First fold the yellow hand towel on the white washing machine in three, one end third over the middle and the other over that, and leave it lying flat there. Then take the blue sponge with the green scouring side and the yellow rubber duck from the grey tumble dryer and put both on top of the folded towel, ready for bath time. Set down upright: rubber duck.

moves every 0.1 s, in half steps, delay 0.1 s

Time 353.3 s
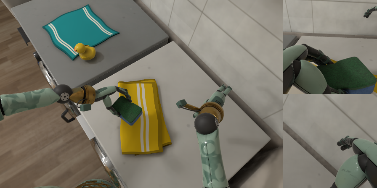C564 R568648313512595530572471563081t513469589i518610590m504611591e543625229 L495654307562567460443503418050t513494604i518432606m504431605e406615280

L547560464
L526564478500502497500
L512554487
L507536493500500500500
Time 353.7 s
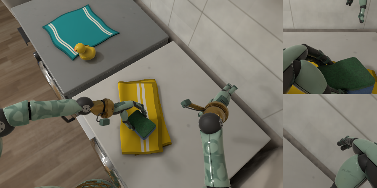C564 R570648313514594531572469562081t513469589i518610590m504611591e543625229 L506666299559567454436504423050t513494604i518432606m504431605e416623283

L501518496
L498506496
hold
hold
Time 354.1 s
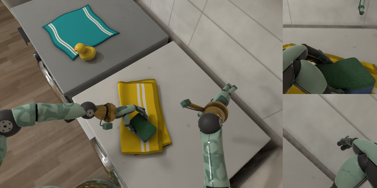C564 R570647313514594531572469562081t513469589i518610590m504611591e543625229 L508671298559567454436504423050t513494604i518432606m504431605e417626283

hold
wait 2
R494498497
hold
hold
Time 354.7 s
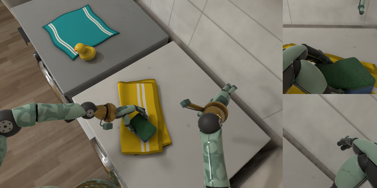C564 R570647313514594531572469562081t513469589i518610590m504611591e543625229 L508671298559567454436504423050t513494604i518432606m504431605e417626283

hold
Lt500497500i500501500m500501500
Lt500503501i500493501m500494500
Lt500511500i500487500m500486500
Lt500512500i500485500m500485500
Lt499511499i500488499m500487500
